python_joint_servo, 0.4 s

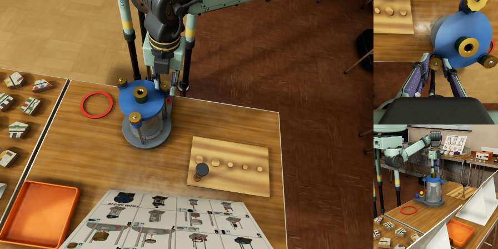R joints -84 107 63 126 60 99 133, 546 86 985, 0 0 -100, -4 -100 0, 28. Torso joints 613. Base. Camera 883 134 1457, -43 4 -90, -8 99 8
arm.servo_j([-1.465, 1.876, 1.107, 2.207, 1.045, 1.736, 2.321])
arm.gripper.move(0.028)
torso.move(0.613)
base.move(0.000, 0.000, 0.000)

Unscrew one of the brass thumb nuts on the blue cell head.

arm.servo_j([-1.505, 1.963, 1.136, 2.206, 1.007, 1.659, 1.476])
arm.gripper.move(0.020)
